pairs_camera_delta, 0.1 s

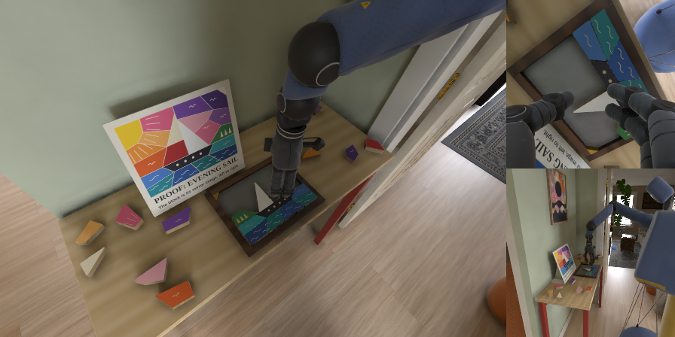R 64 31 664, -7 60 80, 0 80 -60, 43, tips 0 -34 177, 15 32 178, -15 32 178. Base. Camera 629, 7 -60 -80

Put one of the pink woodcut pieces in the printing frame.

position x=+30 y=-30 z=+24 rotation rx=+0.2 ry=-2.2 rz=-2.7 grip=+1 thumb thumb_x=+0 thumb_y=+0 thumb_z=+0 index index_x=+0 index_y=+0 index_z=+0 middle middle_x=+0 middle_y=+1 middle_z=+0 | base forward=+0 left=+0 turn_left=+0.0
